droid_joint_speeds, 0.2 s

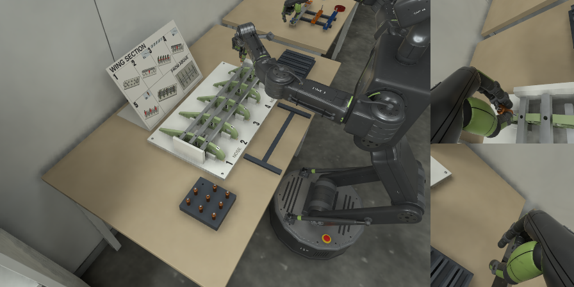R joints 105 84 -91 102 82 -68 21, 474 -446 184, 0 1 -100, 100 -1 0, 11, tips 15 28 125, 15 65 126, 7 43 74, -10 40 66, -22 39 60. L joints 89 -6 -85 45 95 -53 -17, 598 -157 117, 5 -4 -100, -43 90 -6, 4, tips 15 -36 124, 23 -53 125, 6 -57 125, -10 -43 56, -22 -42 51. Torso joints 379. Base. Camera 239 909 884, 26 -56 -78, -90 -43 0

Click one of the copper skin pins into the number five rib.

[0.01, 0.00, 0.01, 0.00, 0.01, -0.02, 0.00, 0.89, 0.000, 0.000, 0.000, 0.000, 0.000, 0.000, 0.000, 0.000, 0.000, 0.000, 0.000, 0.000, 0.000, 0.000, 0.000, -0.06, -0.01, 0.00, -0.02, 0.00, -0.01, -0.01, 1.00, 0.000, 0.000, 0.000, 0.000, 0.000, 0.000, 0.000, 0.000, 0.000, 0.000, 0.000, 0.000, 0.000, 0.000, 0.000, -0.006, 0.000, 0.000, 0.00]
